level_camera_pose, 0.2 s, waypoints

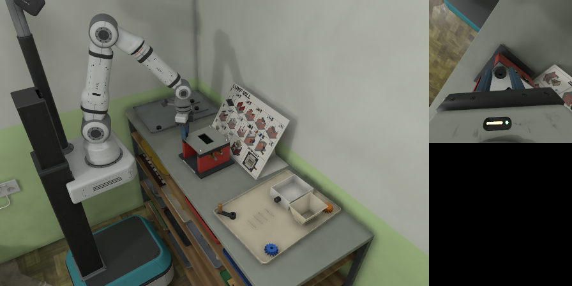R -135 873 1244, 0 100 0, 21 0 98, 38. Base. Camera 1018, 0 60 80, 100 0 0
R466718561500600500521500598038 B500500500

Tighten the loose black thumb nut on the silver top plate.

R466718561500600500519500598000
